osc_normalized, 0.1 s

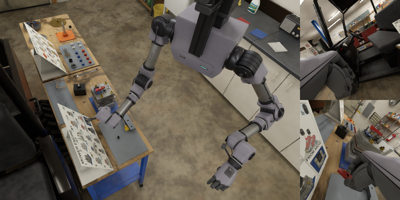R 390 -383 68, 0 0 -100, -70 -71 0, 13, tips 15 33 125, 22 61 125, 5 60 125, -12 42 56, -28 40 52. L 435 359 280, 32 -14 -94, -94 9 -34, 0, tips 21 -44 80, 20 -47 125, 5 -44 74, -11 -40 66, -27 -37 60. Base. Camera 887 223 1256, -55 -30 -78, -57 81 9

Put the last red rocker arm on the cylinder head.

[0.001, -0.003, 0.019, 0.000, 0.000, 0.000, 0.99, 0.000, 0.000, 0.000, 0.000, 0.000, 0.000, 0.000, 0.000, 0.000, 0.000, 0.000, 0.000, 0.000, 0.000, 0.000, 0.000, 0.000, 0.000, 0.000, 0.000, 0.000, 1.00, 0.000, 0.000, 0.000, 0.000, 0.000, 0.000, 0.000, 0.000, 0.000, 0.000, 0.000, 0.000, 0.000, 0.000, 0.000, 0.000, 0.000, 0.000]
